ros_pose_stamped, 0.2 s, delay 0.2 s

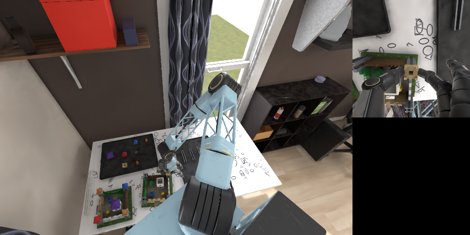R 432 -110 98, -1 0 -100, -56 -83 0, 28, tips 0 -27 175, 30 95 176, 0 24 178, -30 95 176. Base. Camera 3 153 1167, 55 -43 -72, -62 -79 0
pose: {position: {x: 0.4319, y: -0.1101, z: 0.0983}, orientation: {x: 0.956, y: -0.293, z: -0.004, w: 0.001}}
gripper: {position: 0.0281}
thumb: {thumb_x: 0.0000, thumb_y: -0.0274, thumb_z: 0.1754}
index: {index_x: 0.0303, index_y: 0.0954, index_z: 0.1757}
middle: {middle_x: 0.0000, middle_y: 0.0240, middle_z: 0.1775}
ring: {ring_x: -0.0303, ring_y: 0.0946, ring_z: 0.1761}
base: {forward: 0.0000, left: 0.0000, turn_left: 0.000}

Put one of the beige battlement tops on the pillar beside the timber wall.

pose: {position: {x: 0.4320, y: -0.1102, z: 0.0976}, orientation: {x: 0.956, y: -0.293, z: -0.004, w: 0.001}}
gripper: {position: 0.0332}
thumb: {thumb_x: 0.0000, thumb_y: -0.0305, thumb_z: 0.1756}
index: {index_x: 0.0303, index_y: 0.0950, index_z: 0.1759}
middle: {middle_x: 0.0000, middle_y: 0.0264, middle_z: 0.1778}
ring: {ring_x: -0.0303, ring_y: 0.0945, ring_z: 0.1762}
base: {forward: 0.0002, left: 0.0000, turn_left: 0.000}
